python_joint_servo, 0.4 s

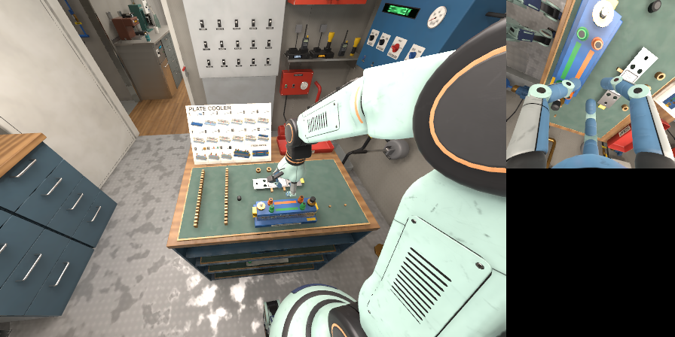R joints -7 11 120 0 45 6, 396 50 163, 0 1 -100, 100 1 0, 36, tips 0 -26 147, 23 13 147, -23 13 147. Torso joints 321. Base. Head -5 49. Camera 46 204 680, 66 -5 -75, -8 -100 0
arm.servo_j([-0.121, 0.189, 2.093, 0.002, 0.787, 0.105])
arm.gripper.move(0.036)
arm.move_thumb(0.000, -0.026, 0.147)
arm.move_index(0.023, 0.013, 0.147)
arm.move_middle(-0.023, 0.013, 0.147)
torso.move(0.321)
base.move(0.000, 0.000, 0.000)
head.move(-0.080, 0.849)

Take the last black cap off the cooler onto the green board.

arm.servo_j([0.092, 0.127, 2.186, 0.012, 0.760, -0.114])
arm.move_index(0.023, 0.014, 0.146)
arm.move_middle(-0.023, 0.014, 0.147)
